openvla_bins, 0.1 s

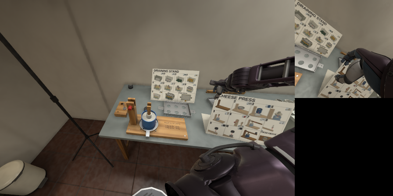R 361 -21 518, 6 65 76, 42 -70 57, 38, tips 13 14 104, 20 64 105, 5 64 105, -8 34 56, -18 33 50. Base. Head -30 42. Camera 673, 0 -74 -67

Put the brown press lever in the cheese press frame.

128 128 128 128 128 128 121 128 128 128 128 128 128 128 128 128 128 128 128 128 128 128 120 106 131 128 128
